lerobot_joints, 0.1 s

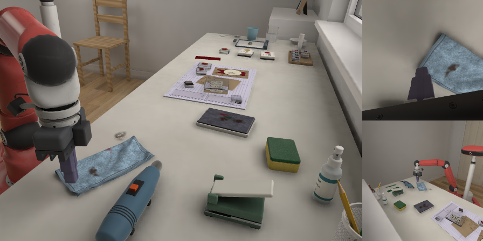R joints -19 18 -10 74 3 88 -52, 552 105 779, 0 0 -100, -87 48 0, 0. Torso joints 194. Camera 1025 84 1134, -78 42 -47, 45 89 3
{"j1.pos": -18.9, "j2.pos": 18.5, "j3.pos": -9.8, "j4.pos": 73.7, "j5.pos": 3.4, "j6.pos": 87.9, "j7.pos": -51.6, "grip.pos": 0, "t1.pos": 194.2}

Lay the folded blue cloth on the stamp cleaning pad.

{"j1.pos": -22.2, "j2.pos": 17.8, "j3.pos": -14.2, "j4.pos": 71.0, "j5.pos": 4.5, "j6.pos": 91.6, "j7.pos": -42.4, "grip.pos": 0, "t1.pos": 193.8}
